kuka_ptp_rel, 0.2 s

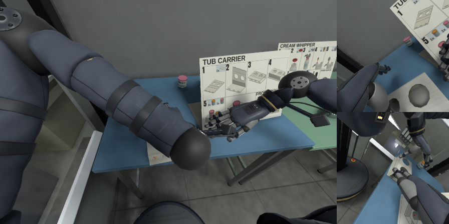R joints -29 99 31 123 132 -67 -63, 354 -270 68, 0 3 -100, -5 100 2, 29, tips 55 104 74, 27 144 97, 4 152 104, -18 145 98, -40 123 85. L joints 118 -2 -101 127 67 -103 135, 388 -45 95, 31 5 -95, -94 -13 -31, 96, tips 15 30 114, 21 -116 120, 4 -115 119, -12 -118 115, -27 -109 99. Torso joints 524. Base. Camera 129 -8 438, 70 -6 -71, -9 -100 0

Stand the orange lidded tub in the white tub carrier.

R: PTP_REL {A1 1.17, A2 -1.34, A3 0.27, A4 -0.64, A5 -0.19, A6 -2.24, A7 0.01}
R: GRIP(30.1)
L: PTP_REL {A1 -2.26, A2 -0.42, A3 2.00, A4 -5.41, A5 1.57, A6 -5.13, A7 -1.17}
L: SET_thumb({thumb_x 1.3, thumb_y -2.1, thumb_z 1.6})
L: SET_index({index_x 0.9, index_y -2.9, index_z -2.1})
L: SET_middle({middle_x 0.0, middle_y -2.1, middle_z -1.0})
